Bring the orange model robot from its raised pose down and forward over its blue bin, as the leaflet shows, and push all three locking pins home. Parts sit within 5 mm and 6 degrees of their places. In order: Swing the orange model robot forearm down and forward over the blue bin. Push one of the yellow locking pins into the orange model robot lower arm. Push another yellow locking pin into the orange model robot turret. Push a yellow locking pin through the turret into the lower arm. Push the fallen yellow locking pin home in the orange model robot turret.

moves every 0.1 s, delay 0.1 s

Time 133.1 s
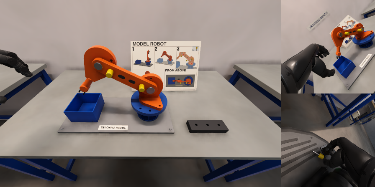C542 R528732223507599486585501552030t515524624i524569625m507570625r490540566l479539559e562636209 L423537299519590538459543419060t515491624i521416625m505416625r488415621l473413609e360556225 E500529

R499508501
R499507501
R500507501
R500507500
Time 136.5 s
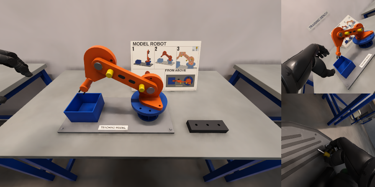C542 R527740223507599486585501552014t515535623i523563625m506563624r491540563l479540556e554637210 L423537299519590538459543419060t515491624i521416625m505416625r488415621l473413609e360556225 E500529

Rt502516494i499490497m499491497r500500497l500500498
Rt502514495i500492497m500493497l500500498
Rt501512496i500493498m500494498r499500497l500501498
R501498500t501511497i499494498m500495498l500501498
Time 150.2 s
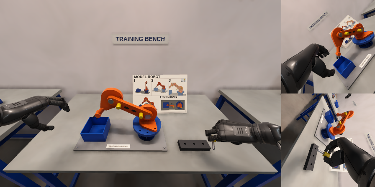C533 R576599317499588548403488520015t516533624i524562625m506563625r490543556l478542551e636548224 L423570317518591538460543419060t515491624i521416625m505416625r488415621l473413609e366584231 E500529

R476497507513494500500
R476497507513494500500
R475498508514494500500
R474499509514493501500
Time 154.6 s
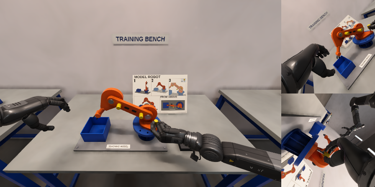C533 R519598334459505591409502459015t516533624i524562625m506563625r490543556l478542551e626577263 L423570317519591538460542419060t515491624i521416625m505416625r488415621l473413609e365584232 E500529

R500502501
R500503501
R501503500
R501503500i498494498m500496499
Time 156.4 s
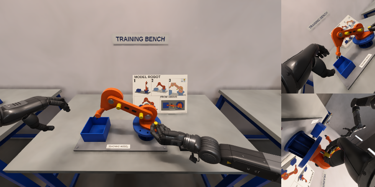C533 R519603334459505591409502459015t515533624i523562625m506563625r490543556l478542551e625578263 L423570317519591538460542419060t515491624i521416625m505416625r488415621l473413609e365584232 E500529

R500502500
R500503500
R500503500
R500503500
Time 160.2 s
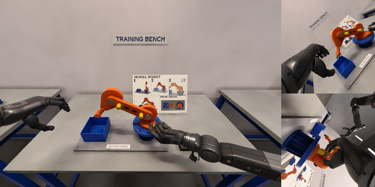C533 R518599335459505591409502459031t515524624i523569625m506570625r490540566l478539560e625578263 L423570317519591538460542419060t515491624i521416625m505416625r488415621l473413609e365584232 E500529

R501492500
hold
R501498500
hold
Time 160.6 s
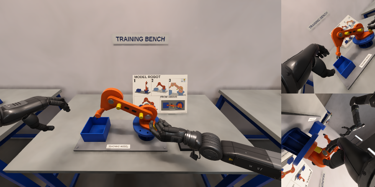C533 R518597335459505591409502459031t515524624i523569625m506570625r490540566l478539560e626577263 L423570317519591538460542419060t515491624i521416625m505416625r488415621l473413609e365584232 E500529

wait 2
R504500502
R508501504
R511502506
R511503507
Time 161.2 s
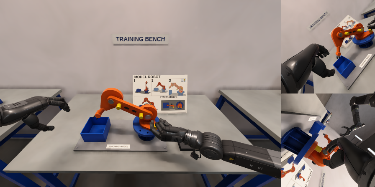C533 R520597336459505591409502459031t515524624i523569625m506570625r490540566l478539560e626573264 L423570317519591538460542419060t515491624i521416625m505416625r488415621l473413609e365584232 E500529

R509503506
R506504504
R503504502
R501503501
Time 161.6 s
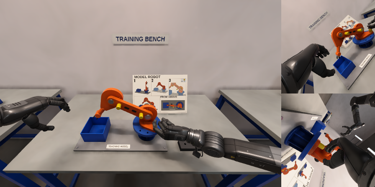C533 R523599338459505591409502459031t515524624i523569625m506570625r490540566l478539560e627570264 L423570317519591538460542419060t515491624i521416625m505416625r488415621l473413609e365584232 E500529

R500502500
R500502500
R500502500
R500502500
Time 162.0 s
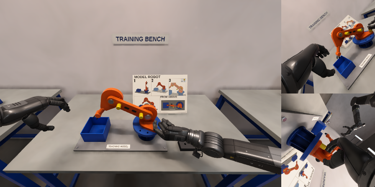C533 R523600338459505591409502459031t515524624i523569625m506570625r490540566l478539560e626571264 L423570317519591538460542419060t515491624i521416625m505416625r488415621l473413609e365584232 E500529

R500502500
hold
R500501500
hold
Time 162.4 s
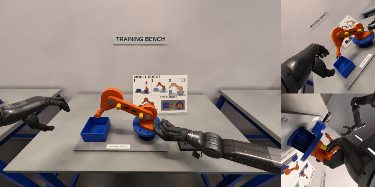C533 R523601338459505591409502459031t515524624i523569625m506570625r490540566l478539560e626571264 L423570317519591538460542419060t515491624i521416625m505416625r488415621l473413609e365584232 E500529

hold
Ri501501501
hold
Ri501502501
hold
R501501501
R501502501
R501503501i501501500
R501504501
R501505501
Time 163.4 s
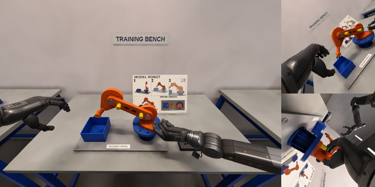C532 R523601338459504591409502459031t515524624i523569626m506570625r490540566l478539560e626571265 L423570317519591538460543419060t515491624i521416625m505416625r488415621l473413609e365584232 E500529

Ri502502499
hold
hold
hold
R501498499i503503501
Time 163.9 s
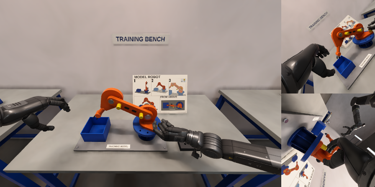C532 R523601338459504591409502459031t515524624i523569624m506570625r490540566l478539560e626571265 L423570317519591538460543419060t515491624i521416625m505416625r488415621l473413609e365584232 E500529

R501491499
R504486498
R505484497500499500500
R505489497i498499500
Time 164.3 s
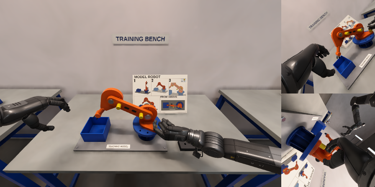C533 R524598337459505591409502459032t515524624i526572625m506570625r490540566l478539560e627568263 L423570317519591538460542419060t515491624i521416625m505416625r488415621l473413609e365584231 E500529

Ri498498500
hold
R500499500500499500500
hold
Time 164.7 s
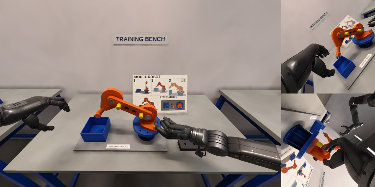C532 R525596337458505591409502458031t515524624i524570625m506570625r490540566l478539560e628567263 L423570317519591538460542419060t515491624i521416625m505416625r488415621l473413609e365584232 E500529

hold
hold
R509496496501498501500t500494500i500506500m500506500
R518492492501496501500t500488500i500511500m500512500
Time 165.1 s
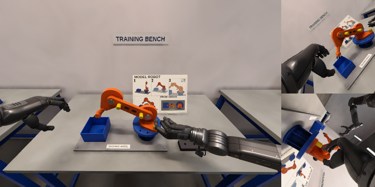C533 R525596337458505590410502457032t515524624i524570625m506570625r490540566l478539560e628565262 L423570317519591538460542419060t515491624i521416625m505416625r488415621l473413609e365584231 E500529

R523490490501494501500t500484500i500516500m500516500
R523489490500493501500t500483500i500517500m500517500
R523490490500493501500t500482500i500517500m500517500
R523491491500493501500t501484500i500515500m500518500
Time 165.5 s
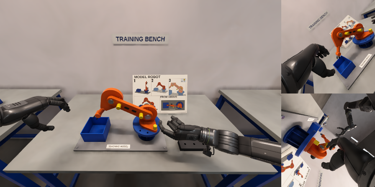C532 R533592333450503587413501450069t515505624i524590626m506589625r490540566l478539560e631558255 L423570317519591538460543419060t515491624i521416625m505416625r488415621l473413609e365584232 E500529

R523492491501493501500t501486499i499510500m500514500
R522492491501494501500i500507499
R520493491500494501500t500496499i500504499
R518494492500495501500m500501500
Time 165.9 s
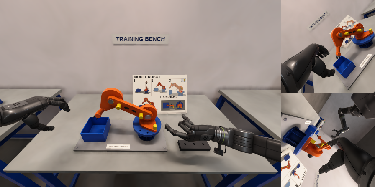C533 R542589328443501582418501443096t515489623i524604625m506605626r490540566l478539560e634556248 L423570317519591538460542419060t515491624i521416625m505416625r488415621l473413609e365584232 E500529

R516494493501495500500
R514494494501496500500e502494491 Le500499500
R510495496e501493496
R505496499500499501500
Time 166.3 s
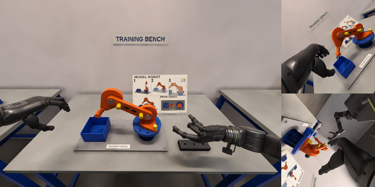C533 R548587325437501578422501437096t515488623i524604625m506606626r490540566l478539560e635554244 L423570317518591538460542419060t515491624i521416625m505416625r488415621l473413609e366584231 E500529

R501499500
hold
hold
hold
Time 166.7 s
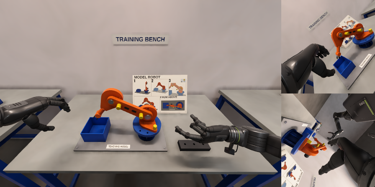C533 R549586325437500578422500437096t515488623i524604625m506606626r490540566l478539560e635554245 L423571317518591538460542419060t515491624i521416625m505416625r488415621l473413609e366585231 E500529

hold
hold
hold
hold
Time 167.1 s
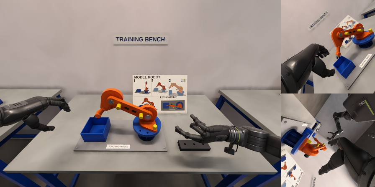C533 R549586325437500578422500437096t515488623i524604625m506606626r490540566l478539560e635554244 L423571317518591538460542419060t515491624i521416625m505416625r488415621l473413609e366584231 E500529

hold
hold
hold
hold
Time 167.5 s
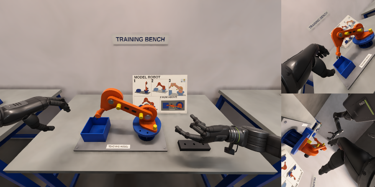C533 R549586325437500578422500437096t515488623i524604625m506606626r490540566l478539560e635554244 L423571317518591538460542419060t515491624i521416625m505416625r488415621l473413609e366584231 E500529

done
